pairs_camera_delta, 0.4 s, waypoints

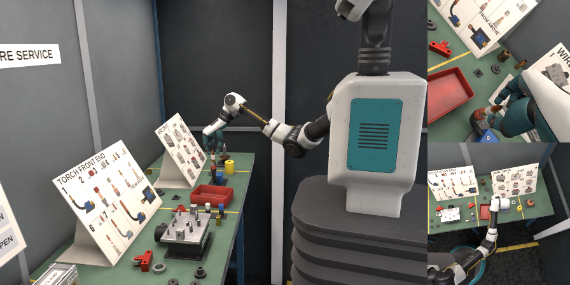R -2 37 1420, 5 96 28, -99 9 -11, 9, tips 15 29 124, 15 64 125, 6 43 74, -10 40 66, -22 40 59. Base. Camera 600, -4 -96 -27

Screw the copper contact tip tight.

position x=-1 y=+0 z=+1 rotation rx=-2.1 ry=-35.8 rz=-9.7 grip=+1 thumb thumb_x=+0 thumb_y=+0 thumb_z=+0 index index_x=+0 index_y=+0 index_z=+0 middle middle_x=+0 middle_y=+0 middle_z=+0 ring ring_x=+0 ring_y=+1 ring_z=-1 little little_x=+0 little_y=+0 little_z=+0 | base forward=+0 left=+0 turn_left=+0.0
